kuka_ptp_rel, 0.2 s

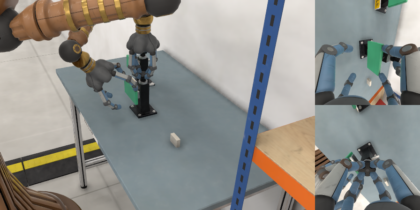R joints 33 105 -105 114 98 -71 152, 596 -70 183, 0 0 -100, 27 -96 0, 24, tips 0 -21 179, 22 0 179, 0 22 178, -22 0 179. L joints 2 96 -120 134 43 -96 4, 496 -72 122, 67 0 -74, 52 71 48, 121, tips 0 70 179, 70 0 179, 0 -70 179, -70 0 179. Torso joints 381. Base. Camera 45 -1270 826, 39 76 -52, 89 -45 2

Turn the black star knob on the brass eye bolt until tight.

R: PTP_REL {A1 0.08, A2 0.06, A3 0.12, A4 0.04, A5 0.08, A6 -0.08, A7 -0.04}
R: GRIP(11.4)
R: SET_thumb({thumb_x 0.0, thumb_y -11.0, thumb_z 4.9})
R: SET_index({index_x 15.5, index_y 1.8, index_z 7.6})
R: SET_middle({middle_x -0.1, middle_y 14.0, middle_z 6.8})
R: SET_ring({ring_x -14.1, ring_y 2.4, ring_z 6.6})
L: GRIP(119.8)
